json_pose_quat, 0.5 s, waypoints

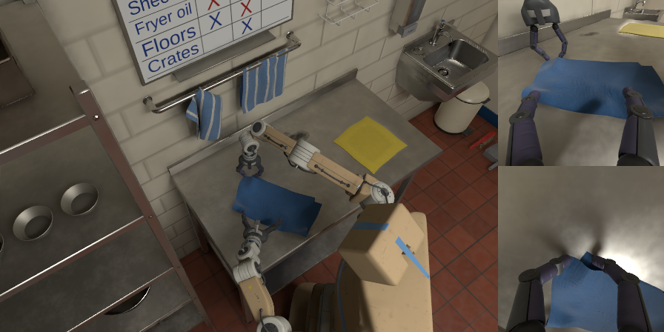R 522 -443 896, 0 0 -100, -98 -18 0, 32, tips 0 -24 145, 0 24 146. L 431 -227 941, -3 -91 -42, -100 4 0, 126, tips 0 75 146, 0 -74 147. Camera 298 440 2299, 14 -55 -83, -98 -20 -3
{"right": {"position": [0.522, -0.443, 0.896], "rotation": [0.002, -0.768, 0.641, -0.001], "gripper": 0.032, "thumb": [0.000, -0.024, 0.145], "index": [0.000, 0.024, 0.146]}, "left": {"position": [0.431, -0.227, 0.941], "rotation": [0.386, 0.584, -0.609, 0.373], "gripper": 0.126, "thumb": [0.000, 0.075, 0.146], "index": [0.000, -0.074, 0.147]}}

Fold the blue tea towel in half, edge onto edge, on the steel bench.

{"right": {"position": [0.522, -0.443, 0.893], "rotation": [0.002, -0.768, 0.640, -0.002], "gripper": 0.005, "thumb": [0.000, -0.010, 0.147], "index": [0.000, 0.011, 0.147]}, "left": {"thumb": [0.000, 0.074, 0.147]}}
